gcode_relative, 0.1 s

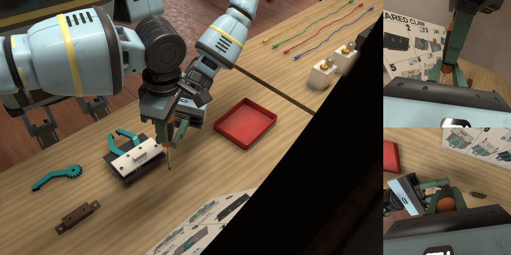R 474 99 220, 1 0 -100, 57 -82 0, 29. L 473 102 188, 57 -82 0, -82 -57 0, 26. Base. Camera 838 -115 688, -53 42 -74, 60 80 2

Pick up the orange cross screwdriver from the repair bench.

T1 G91 G1 X0.0 Y0.0 Z0.0 A0.0 B0.0 C0.0 S0.0
T2 G91 G1 X0.0 Y0.0 Z0.0 A0.0 B0.2 C0.0 S60.3
